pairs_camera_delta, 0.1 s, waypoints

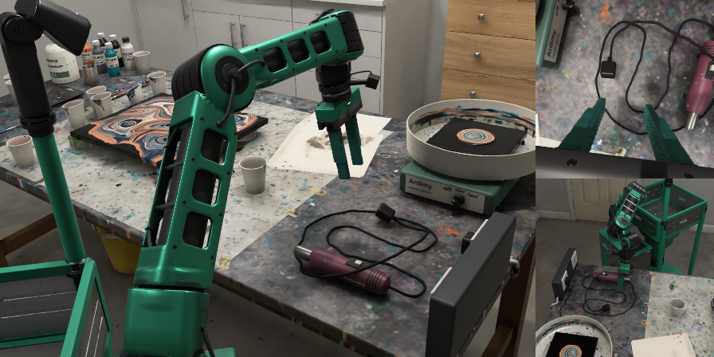R 188 -27 1276, 23 89 40, -53 46 -71, 60. Camera 771, -7 -87 -48

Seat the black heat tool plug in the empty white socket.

position x=+63 y=+26 z=+26 rotation rx=-0.5 ry=-2.9 rz=-1.4 grip=+3
